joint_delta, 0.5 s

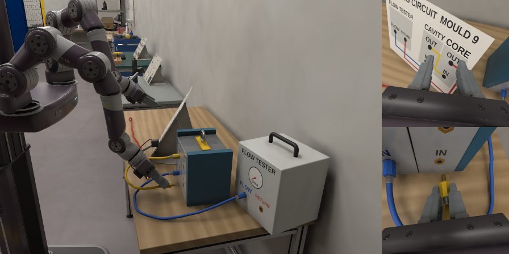R joints 1 44 61 69 8 -40 154, 539 -215 64, 71 -10 -70, 17 -94 30, 17. L joints -36 14 45 100 84 -49 144, 477 93 279, 69 42 -59, 42 -90 -15, 42. Torso joints 861. Base. Camera 593 -1189 674, 4 93 -37, 100 -3 2

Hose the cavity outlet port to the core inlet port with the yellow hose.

R501500500500497501502483 L662343492655477499423500 B500500500
